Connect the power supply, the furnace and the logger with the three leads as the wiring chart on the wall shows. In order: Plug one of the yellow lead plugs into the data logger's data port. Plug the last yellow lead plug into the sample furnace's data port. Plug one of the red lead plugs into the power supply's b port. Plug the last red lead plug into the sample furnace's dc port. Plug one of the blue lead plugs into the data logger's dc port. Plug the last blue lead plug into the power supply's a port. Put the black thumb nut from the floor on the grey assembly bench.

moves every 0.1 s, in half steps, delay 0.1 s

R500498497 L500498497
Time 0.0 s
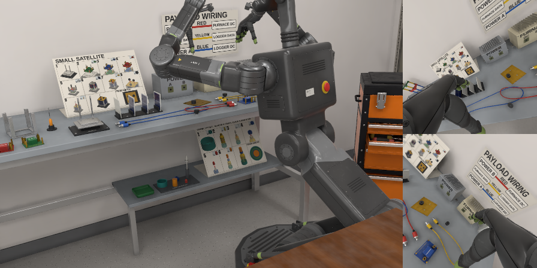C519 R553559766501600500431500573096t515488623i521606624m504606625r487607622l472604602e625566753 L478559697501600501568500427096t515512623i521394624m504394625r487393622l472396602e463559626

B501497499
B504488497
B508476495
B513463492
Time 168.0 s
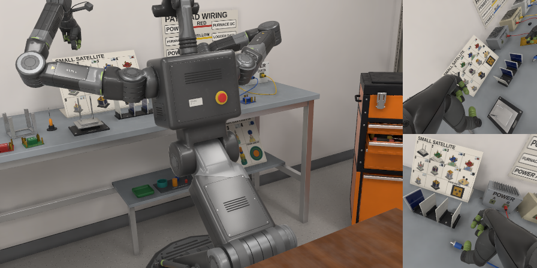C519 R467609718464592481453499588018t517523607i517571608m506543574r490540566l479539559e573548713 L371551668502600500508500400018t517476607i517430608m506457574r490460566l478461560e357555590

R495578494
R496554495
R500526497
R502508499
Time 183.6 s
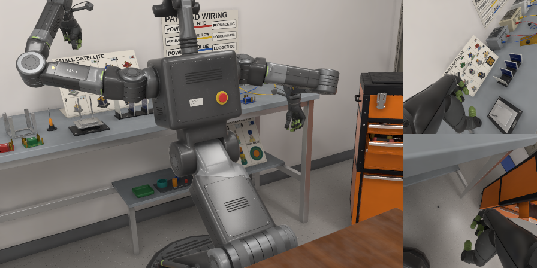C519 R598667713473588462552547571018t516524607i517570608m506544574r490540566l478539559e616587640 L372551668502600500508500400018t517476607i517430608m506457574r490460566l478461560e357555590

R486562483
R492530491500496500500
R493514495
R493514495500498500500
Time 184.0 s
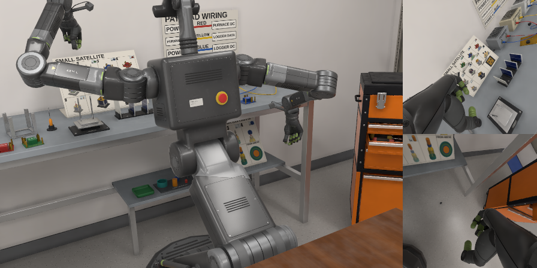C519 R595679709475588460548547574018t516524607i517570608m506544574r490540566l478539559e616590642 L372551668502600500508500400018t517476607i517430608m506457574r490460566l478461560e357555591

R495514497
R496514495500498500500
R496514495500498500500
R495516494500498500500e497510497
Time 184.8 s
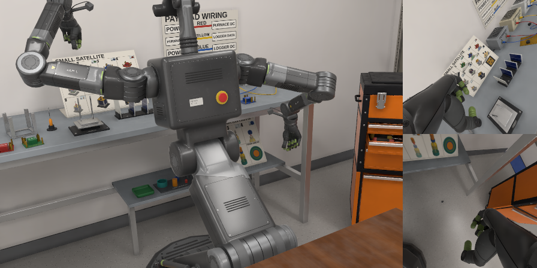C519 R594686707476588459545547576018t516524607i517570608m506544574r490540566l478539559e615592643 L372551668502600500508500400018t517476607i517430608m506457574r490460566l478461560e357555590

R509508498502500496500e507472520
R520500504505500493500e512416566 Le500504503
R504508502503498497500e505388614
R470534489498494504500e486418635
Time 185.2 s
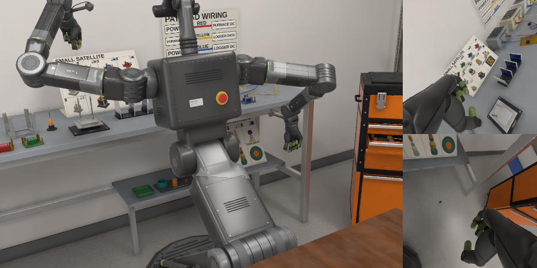C519 R596687708479590461546544577018t516524607i517570608m506544574r490540566l478539559e616585648 L372551668502600500508500400018t517476607i517430608m506457574r490460566l478461560e357555590

R455564478497492505500e469466637
R458580478498492501500e452500638
R462580480500492500500
R465568480500492500500
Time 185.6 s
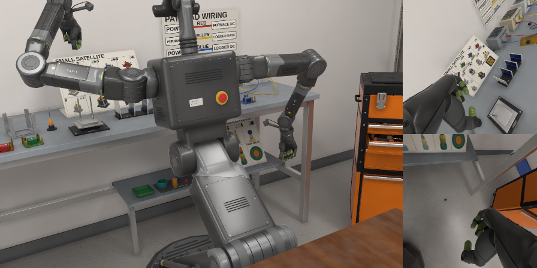C519 R588700704479589459541546579018t516524607i517570608m506544574r490540566l478539559e611575676 L372551668502600500508500400018t517476607i517430608m506457574r490460566l478461560e357555590

R469556482500494500500e455538567
R474548485500496500500e470542536
R474548485500496500500e479550518
R473550486500494500500e485552504
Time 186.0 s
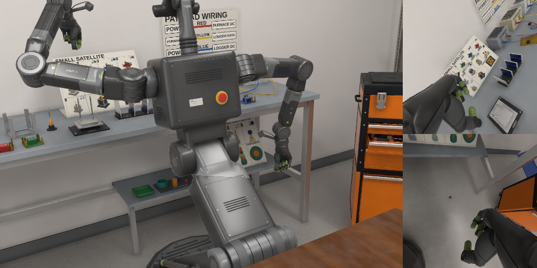C519 R582712700480588457537547580018t516524607i517570608m506544574r490540566l478539559e602582692 L372551668502600500508500400018t517476607i517430608m506457574r490460566l478461560e357555590

R469552485500492500500e491558492
R469556482502492499500e493560485
R468556480502494499500e493566480
R462560480502494499500e489570475
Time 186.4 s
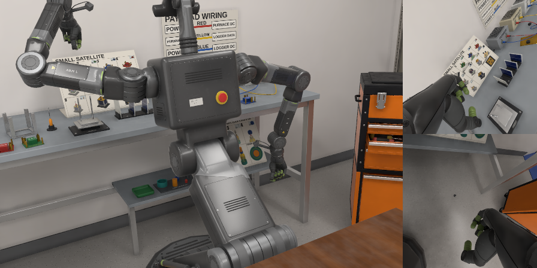C519 R576723697483588456533547582018t516524607i517570608m506544574r490540566l478539559e599593691 L372551668502600500508500400018t517476607i517430608m506457574r490460566l478461560e357555590

R457576477500490500500e482586466
R450594472500488500500e471604456
R454586474500490500500e468594456
R465560483502494499500e473566468
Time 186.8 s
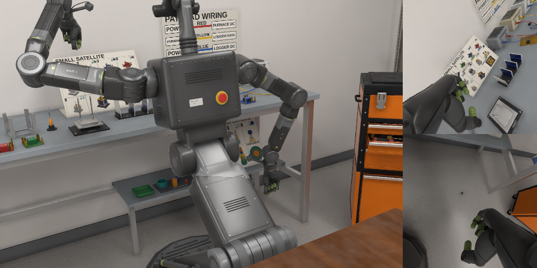C519 R567740692485588454527548584018t516524607i517570608m506544574r490540566l478539559e596610685 L372551668502600500508500400018t517476607i517430608m506457574r490460566l478461560e357555590

R482530494503496500500
hold
hold
hold
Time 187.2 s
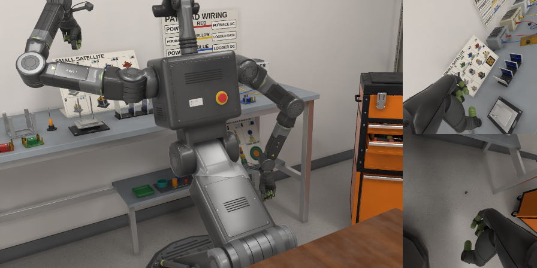C519 R564746691487588455525547585018t516524607i517570608m506544574r490540566l478539559e592619681 L372551668502600500508500400018t517476607i517430608m506457574r490460566l478461560e357555590

R500498500
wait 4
R498498501 B499499501
B496495505
B491490510
R502500499 B485484516
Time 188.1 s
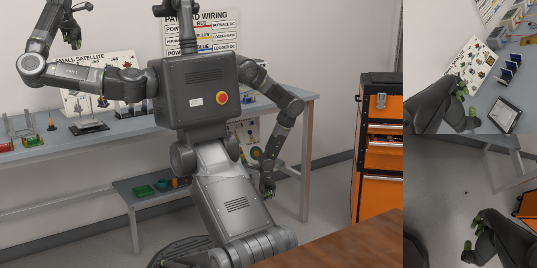C519 R564746691487588455524547585018t516524607i517570608m506544574r490540566l478539559e592619681 L372551668502600500508500400018t517476607i517430608m506457574r490460566l478461560e358555590

B480478521
B475472527
B471467532
B468463536
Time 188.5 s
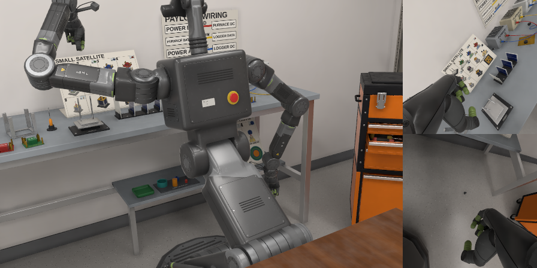C519 R570746692490588454519547586018t516524607i517570608m506544574r490540566l478539559e599619684 L380551657502600501514500401018t517476607i517430608m506457574r490460566l478461560e370555579

B465459540
B461455543
B458452546
B456449549
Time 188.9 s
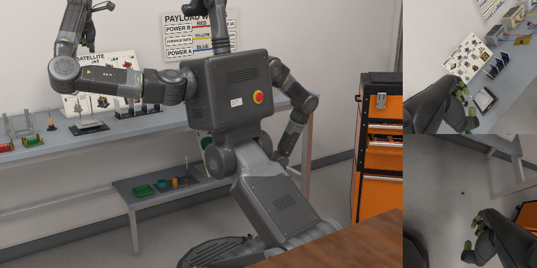C519 R582746696495588453509547588018t516524607i517570608m506544574r490540566l478539559e611619691 L396551639502600501525500403018t517476607i517430608m506457574r490460566l478461560e396555560

B454446553
B453445554
B453444554
B452443554
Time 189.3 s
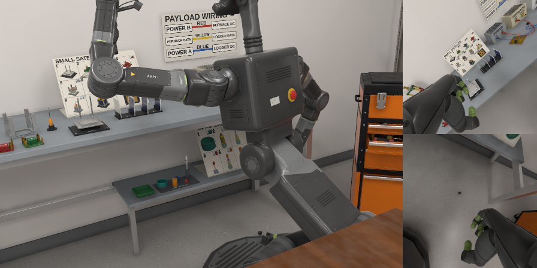C519 R596746702502588453496547588018t516524607i517570608m506544574r490540566l478539559e626619702 L422551619501600501540500408018t517476607i517430608m506457574r490460566l478461560e433555540

B453443554
B453444554
B454445553
B455448550
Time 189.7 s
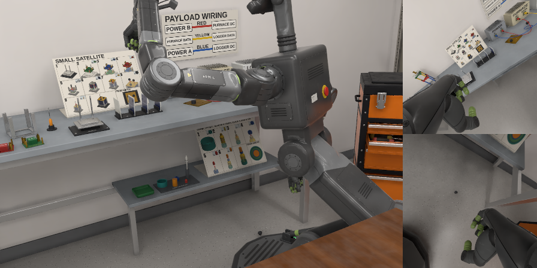C519 R610746712509588454482547586018t516524607i517570608m506544574r490540566l478539559e640619716 L451551601501600501554500416018t517476607i517430608m506457574r490460566l478461560e475555526

B457451547
B460454545
B463457541
B467461537
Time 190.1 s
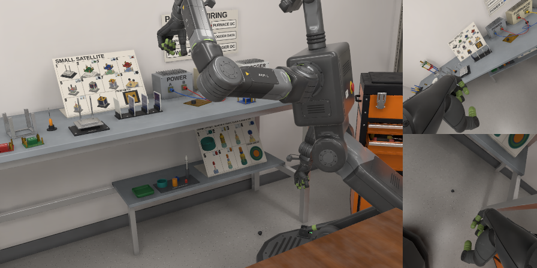C519 R621746722515588456470547583018t516524607i517570608m506544574r490540566l478539559e650619731 L480551590501600501565500424018t517476607i517430608m506457574r490460566l478461560e513555519

B470466533
B474471529
B478476524
B484482518
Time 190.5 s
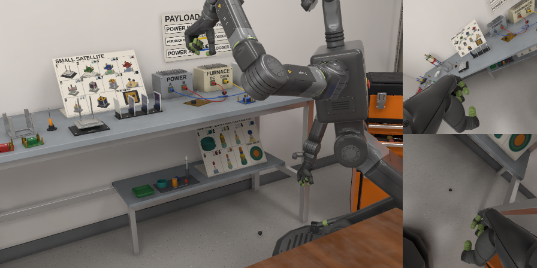C519 R628746730520588457462547580018t516524607i517570608m506544574r490540566l478539559e656619741 L501551585501600501572500431018t517476607i517430608m506457574r490460566l478461560e541555517

B489487513
B494493507
hold
hold
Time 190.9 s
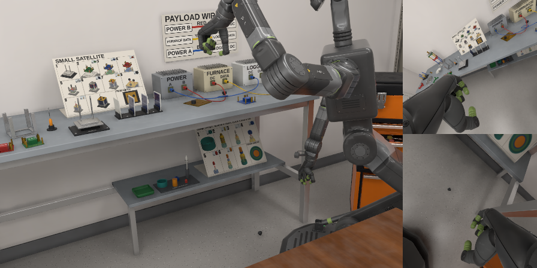C519 R630746734522588458458547578018t516524607i517570608m506544574r490540566l478539559e658619746 L509551584501600501575500434018t517476607i517430608m506457574r490460566l478461560e552555517

R495502497500508500500
R488508495501516502500
R480514488503526503500
R476516487503532503500
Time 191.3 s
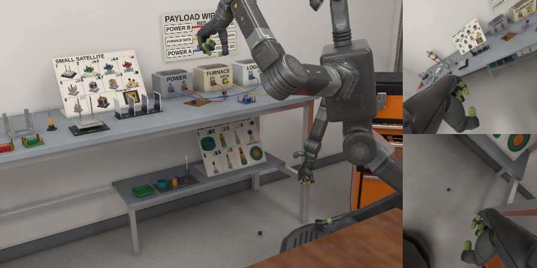C519 R629746733519588458462547580018t516524607i517570608m506544574r490540566l478539559e658620745 L509551583501600501575500434018t517476607i517430608m506457574r490460566l478461560e552555517

R473518484503536503500
R470520483503538503500
R470522483503538503500
R471520485504538502500
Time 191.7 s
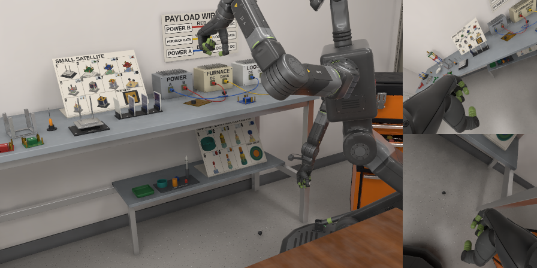C519 R623750730507589456481545588018t516524607i517570608m506544574r490540566l478539559e657626741 L509551583501600501575500434018t517476607i517430608m506457574r490460566l478461560e552555517

R474520485504538502500
R474520485503536503500
R474520485503536503500
R473518484503538503500
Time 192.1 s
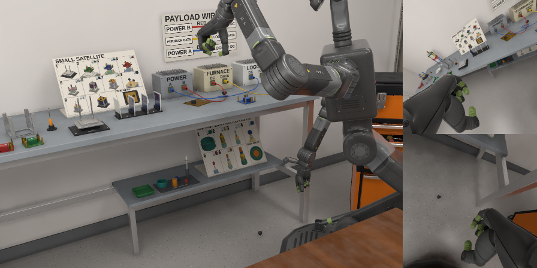C519 R617755727494590458504543590018t516524607i517570608m506544574r490540566l478539559e656632735 L509551583501600501575500434018t517476607i517430608m506457574r490460566l478461560e552555517

R472518482503538503500
R472520482503538503500
R473520484504536502500
R474518485504532502500
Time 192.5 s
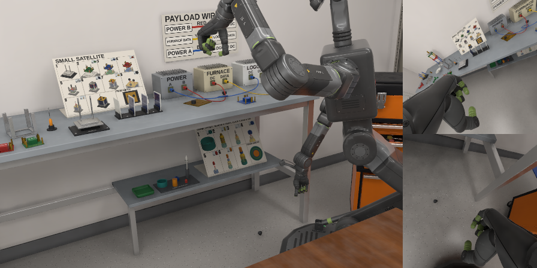C519 R611759724482591462527542587018t516524607i517570608m506544574r490540566l478539559e653638728 L509551583501600501575500434018t517476607i517430608m506457574r490460566l478461560e552555517

R480514488503526503500
R485510492503518503500
R493504495501510502500
hold
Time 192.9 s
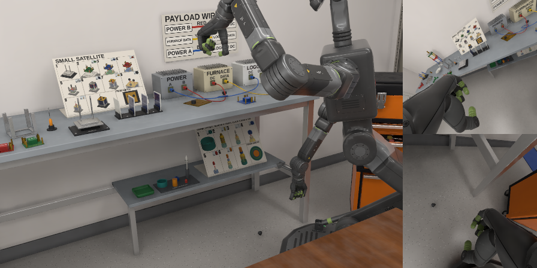C519 R606762722474591468542541581018t516524607i517570608m506544574r490540566l478539559e650642722 L509551583501600501575500434018t517476607i517430608m506457574r490460566l478461560e552555517

hold
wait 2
R501500502
hold
hold
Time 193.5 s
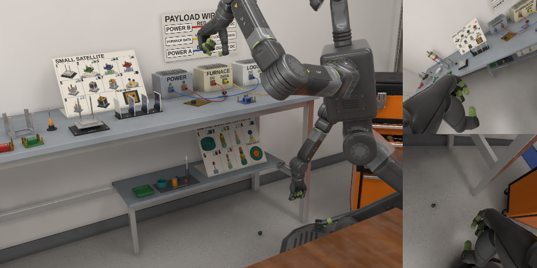C519 R606762722473591469543540581018t516524607i517570608m506544574r490540566l478539559e650643722 L509551583501600501575500434018t517476607i517430608m506457574r490460566l478461560e552555517

hold
R500502500 L500502500
R503512497e494510505 L498512501e487524506
R506526498499500498500e492522512 L497528503e475546514
R506540498e490536519 L495544504499500498500e467564517
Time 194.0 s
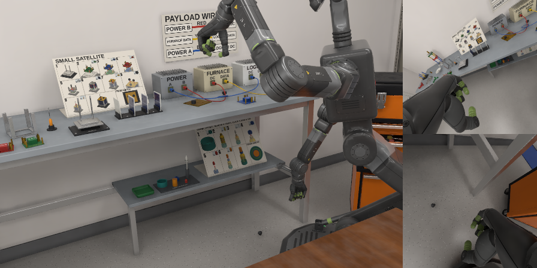C519 R607764722473591469543540581018t516524607i517570608m506544574r490540566l478539559e649643722 L509552583501600502575501434018t517476607i517430608m506457574r490460566l478461560e552556517

R503548500e483542520 L494550502e469568513
R503554500502500499500e474544519 L497556503499500498500e472570510
R503554500e470544520 L498554501e474568509
R502548499e471542527 L501548502e472564510
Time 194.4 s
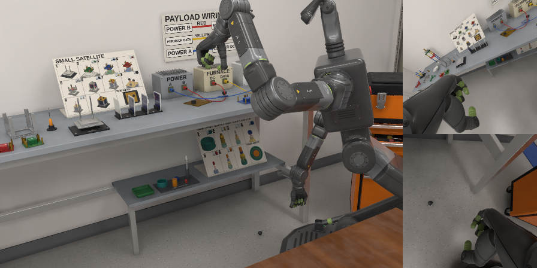C519 R608775721474591469544540581018t516524607i517570608m506544574r490540566l478539559e645651725 L507564584502600501575499434018t517476607i517430608m506457574r490460566l478461560e546570520

R502544499e470540533 L501544502e472562513
R500544497497500500500e464538535 L501544502500500497500e472562513
R502546499e453538534 L500544500e472560513
R500542497e446536535 L500540500e472558513
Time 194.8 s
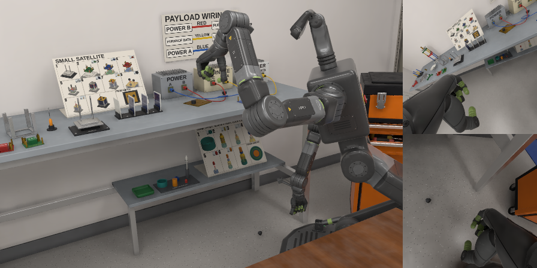C519 R608784721474591468544540580018t516524607i517570608m506544574r490540566l478539559e639660731 L507574584503600501575499434018t517476607i517430608m506457574r490460566l478461560e540583522

R492542496e429536534 L503542500e473556512
R472540498500506506500e409536532 L503542500e475554508
R504548499499502498500e419542525 L503542500e478550505
R546560495499498490500e451554513 L503540500e484546500
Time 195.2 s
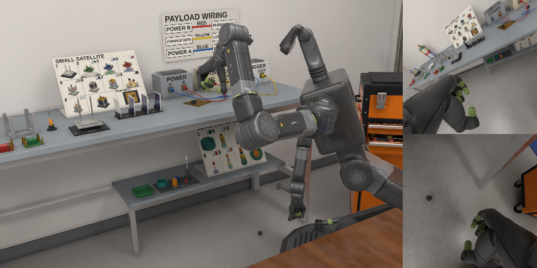C519 R605793720472591468545542579018t516524607i517570608m506544574r490540566l478539559e626667737 L507583584503600501575499434018t517476607i517430608m506457574r490460566l478461560e535594524

R572572489497496484500e481568503 L504542499e489544496
R561570485497498487500e494572500 L506540498e490542495
R554566486497500487500e498570501 L506536498501500502500e492542496
R548558485497500490500e501566507 L507528499e490536501
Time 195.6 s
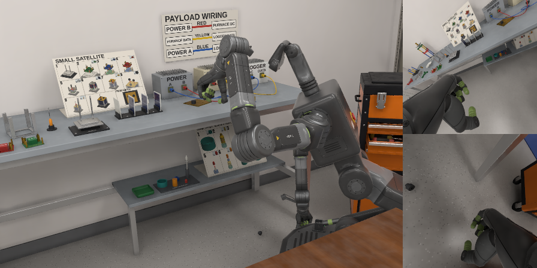C519 R618807718481592466547539580018t516524607i517570608m506544574r490540566l478539559e619679739 L507591584503600501575498434018t517476607i517430608m506457574r490460566l478461560e533603524

R538546489498500491500e499556517 L509518498500500503500e485532507
R523526493498500494500e499534514 L509506498500500503500
L509496498
hold
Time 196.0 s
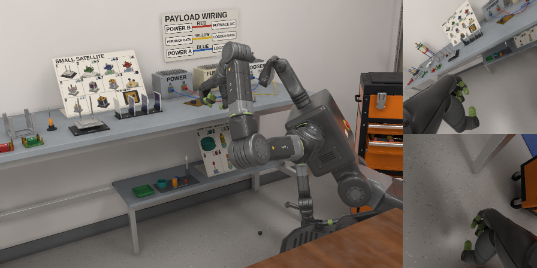C519 R624815716486593465549537579018t516524607i517570608m506544574r490540566l478539559e619691742 L508595584501600501575500434018t517476607i517430608m506457574r490460566l478461560e530610525

hold
hold
R502500499
hold
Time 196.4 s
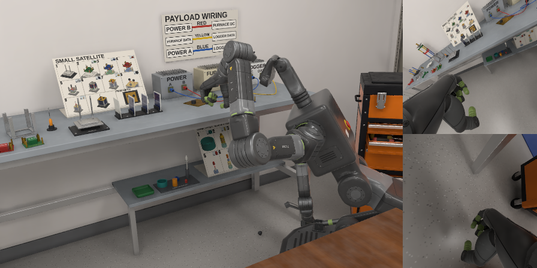C519 R624815716486592464549537579018t516524607i517570608m506544574r490540566l478539559e619690741 L509594583501600501575500434018t517476607i517430608m506457574r490460566l478461560e531609524

Rt501497504i499503506
Rt501489513i498514514
Rt501476517i498527515
Rt499472512i500529508
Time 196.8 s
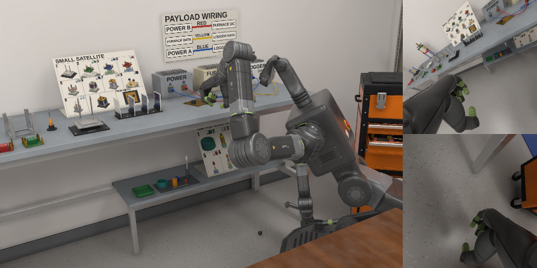C519 R624815716486593465549537579031t517516616i515581620m506544574r490540566l478539559e619690741 L509594583501600501575500434018t517476607i517430608m506457574r490460566l478461560e531609524

Rt500476503
Rt498488499i501507499
Rt498495499
hold
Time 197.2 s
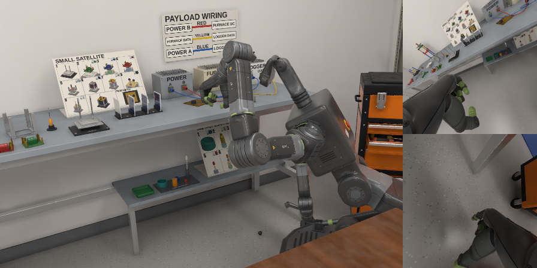C519 R624815716486593465549537579071t516489623i515606624m506544574r490540566l478539559e619690741 L508594583501600501575500434018t517476607i517430608m506457574r490460566l478461560e531609524

R498500501t499503501i500497501
R481502508503500500500t500509501i500492502
R459504519506500500500t500514501i500489501
R431504533508500501500t500512500i500488500
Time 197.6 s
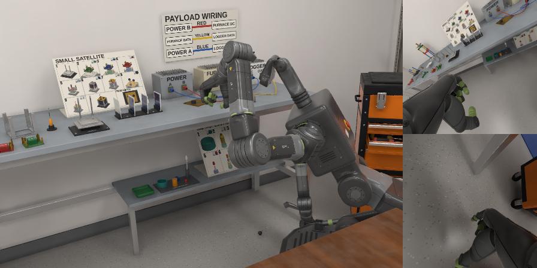C519 R622815717486593466549536579061t515495625i515600625m506544574r490540566l478539559e619690741 L508594583501600501575500434018t517476607i517430608m506457574r490460566l478461560e531609524

R417504541511500501500t500510500i500489500
R404506542513500502500t500512500i500487500
R405508539513500502500t500513500i500487500
R405508539511500501500t500508500i500493500m500500499r500500499e445506478
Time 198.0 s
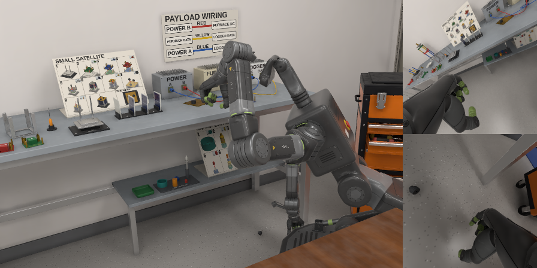C519 R605817725486595473549531582038t515511625i515583625m506544574r490540566l478539559e611691740 L508594583501600501575500434018t517476607i517430608m506457574r490460566l478461560e531609524

R412506535511500501500t500499500i500499500m499500500r500501500
R430504528510500502500t500502500i500498500m499500500
R453504522508502501500t501509499i501488499m500500499r500500499l500500499
R475502514t500501500i500498500m501500500r500499500l501500500
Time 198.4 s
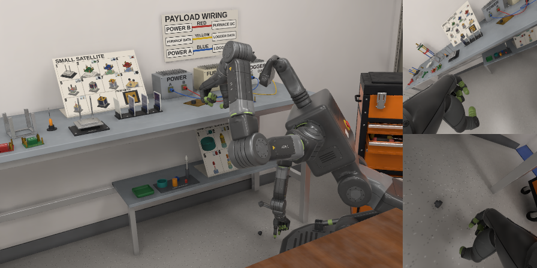C519 R589818732485597479549525584030t515516625i515577625m506544574r490541566l478539559e602692736 L508594583501600501575500434018t517476607i517430608m506457574r490460566l478461560e531609524

Rt500499500
Rm500500501r500500501l500500501
hold
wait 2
B501499500
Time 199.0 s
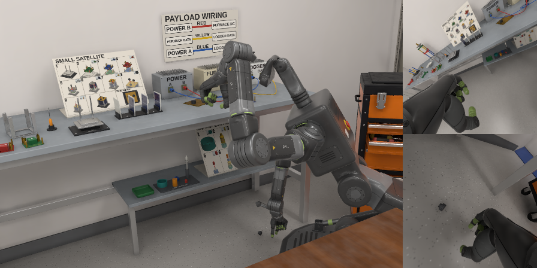C519 R587818733485597481549524584028t515517624i515576625m506543574r490540566l478539560e601693735 L508594583501600501575500434018t517476607i517430608m506457574r490460566l478461560e531609524

B507494501
B520486501
B533477502
B541471502
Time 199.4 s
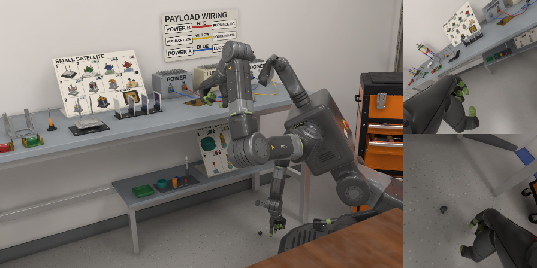C519 R584818737484597481549524584028t515517624i515576625m506543574r490540566l478539560e598693738 L507594585500600502575501434018t517476607i517430608m506457574r490460566l478461560e528609528

L500498506 B542470502
B536474502
B525482501
hold
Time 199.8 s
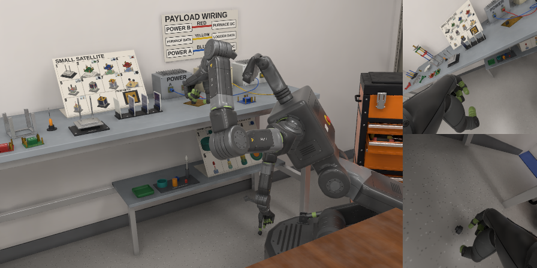C519 R571819753485597480549524584028t515517624i515576625m506543574r490540566l478539560e585693754 L493595603501600501576499435018t517476607i517430608m506457574r490460566l478461560e516609544

hold
hold
hold
hold
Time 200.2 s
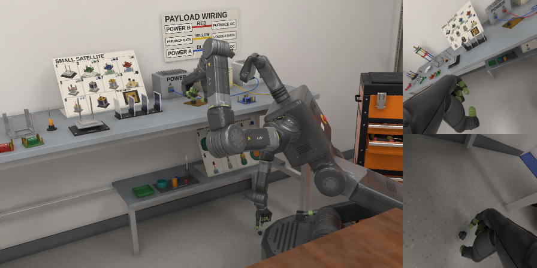C519 R569818755485597481548524584028t515517624i515576625m506543574r490540566l478539560e583692757 L493594604501600502576501435018t517477607i517430608m506457574r490460566l478461560e515609546

hold
hold
hold
hold
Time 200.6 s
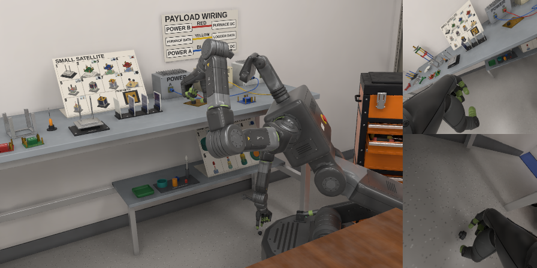C519 R569819755485597481549524584028t515517624i515576625m506543574r490540566l478539560e583693757 L492594605501600501576500435018t517476607i517430608m506457574r490460566l478461560e515609546

hold
R504516502500502500500t500502500i500499500
R507532502t500508499i500494499m500500499r500500499l500500499
R508534501t500503500i500498500m500501500l501500500
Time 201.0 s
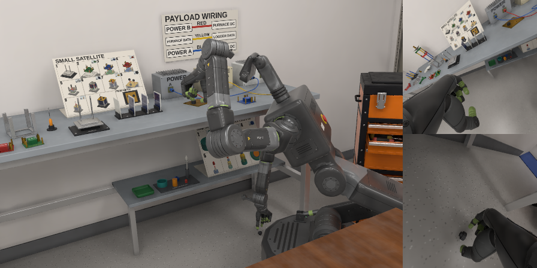C519 R570821756485597481549524584027t515518624i515576625m506543574r490540566l478539560e583693756 L492594605501600501576500435018t517476607i517430608m506457574r490460566l478461560e515609546

R504524502t500505500i500496500m500500499
R501520502t501510498i501490498m500500497r500500498l500500498
R502522499t500498500i499500500m500500501r500500501l499500500
R502520499i499504501m500500502r500500501l500500501
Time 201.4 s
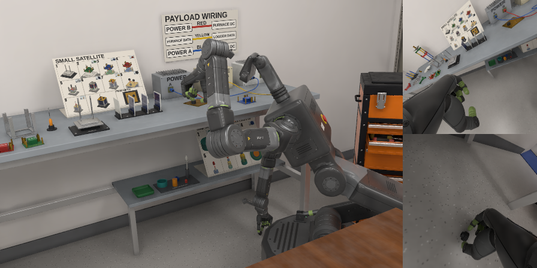C519 R570826756485597481549524584013t516527623i516567624m506544572r490540565l479539558e584698748 L492594605501600501576500435018t517476607i517430608m506457574r490460566l478461560e515609546

R502518499m500500502
hold
R500502500
hold
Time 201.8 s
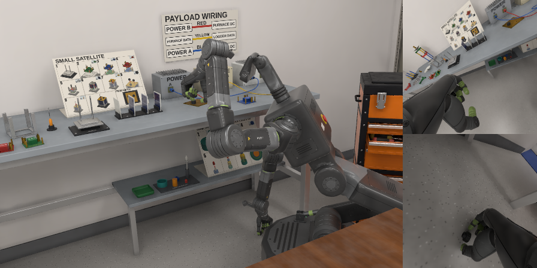C519 R571829756485597481549524584022t515520624i515572625m506544574r490540566l479539560e584702741 L492594605501600501576500435018t517476607i517430608m506457574r490460566l478461560e515609546

Ri500502500
Ri500503500
hold
Ri500504501
Rt500505500i500498501
Ri500497501
Rt500505500i500496500
Rt500504500i500494500
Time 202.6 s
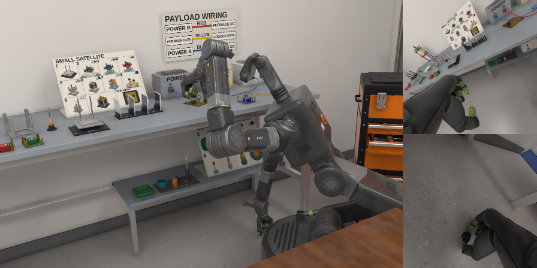C519 R571829756485597482550523584018t515524624i515570625m506543574r490540566l479539560e584702741 L492594605501600501576500435018t517476607i517430608m506457574r490460566l478461560e515609546

Rt500504500
Rt500504500i501494500
Rt500504500i501493500
Rt500499500i501493500
